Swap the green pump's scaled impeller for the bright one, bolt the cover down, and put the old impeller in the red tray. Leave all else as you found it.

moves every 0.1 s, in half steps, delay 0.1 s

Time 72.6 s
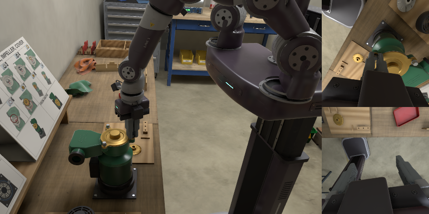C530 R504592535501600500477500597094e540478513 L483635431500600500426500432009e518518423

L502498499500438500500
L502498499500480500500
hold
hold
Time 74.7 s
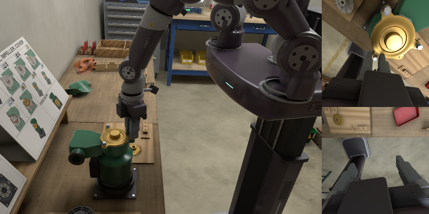C530 R504592536501600500477500597094e540478513 L483635430500600500463500593017e518518422

L504498499500614500500
L504498499500614500500
L502498499502614499500
L501498497502614499500
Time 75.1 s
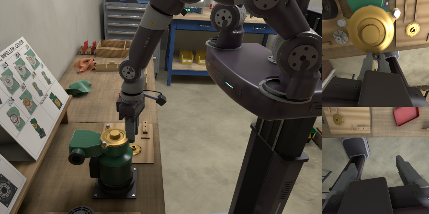C530 R504592536501600500477500597094e540478513 L483635431500600500548500588017e518518423

L501498497500612500500
L502498499501612502500
L502500499501614502500
L504498499500614500500
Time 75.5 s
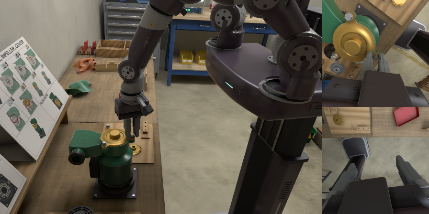C530 R504592535501600500477500597094e540478513 L483635431500600500595500531017e518518422

L504498499500612500500
L501498497500614500500
L501498497502612499500
L502498499503606501500
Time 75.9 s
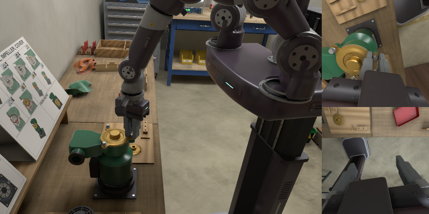C530 R504592536501600500477500597094e540478513 L483635431500600500585500447017e518518423

L502498499501566502500
L504498499500522500483
hold
hold
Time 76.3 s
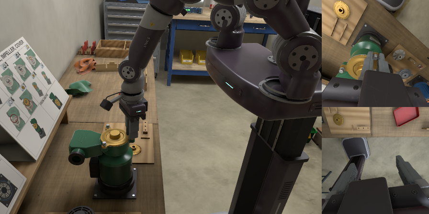C530 R504592535501600500477500597094e540478513 L483635431500600500548500412009e518518422

hold
L501500497500492500500
L502498499500452500500
L502498499498408501500
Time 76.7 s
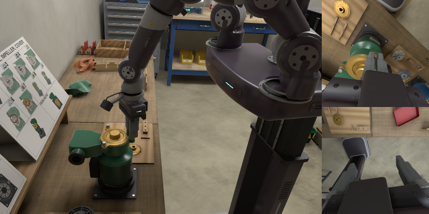C530 R504592536501600500477500597094e540478513 L483635431500600500561500421009e518518422

L502498499498390501500
L502498499500386500500
L502498499500386500500
L501498497500388500500
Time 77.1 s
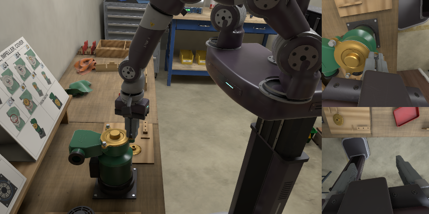C530 R504592535501600500477500597094e540478513 L483635431500600500600500495009e518518422

L501498497500388500500
L501498497498388501500
L501498497498388501500
L502498499500386500500
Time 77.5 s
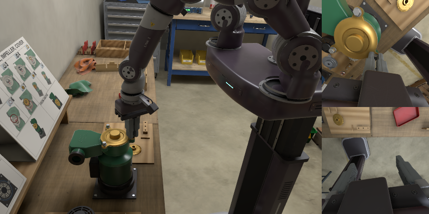C530 R504592536501600500477500597094e540478513 L483635431500600500576500565009e518518422

L502498499500386500500
L501498497500388500500
L501498497500386500500
L501498497500386500500
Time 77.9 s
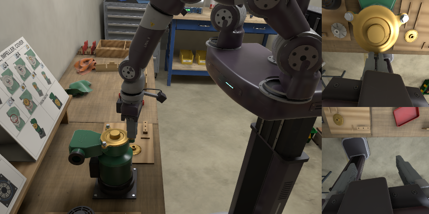C530 R504592536501600500477500597094e540478513 L483634431500600500487500599009e518518422

L501498497500388500500
L501498497498388501500
L501498497498386501500
L501498497500386500500
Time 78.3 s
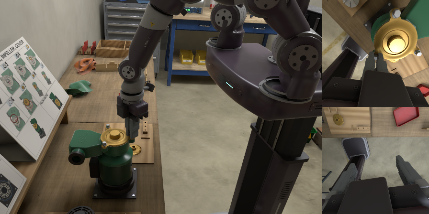C530 R504592536501600500477500597094e540478513 L483634431500600500416500555009e518518422

L501498497500386500500
L501498497498388501500
L501498497498388501500
L501498497498388501500
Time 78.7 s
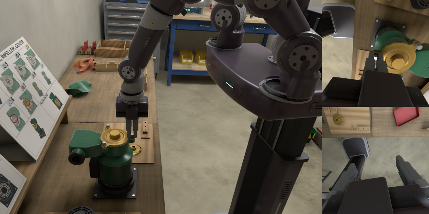C530 R504592536501600500477500597094e540478513 L483634431500600500404500471009e518518422

L501498497498386501500
L501498497498394501500
L501500497498436501500
hold
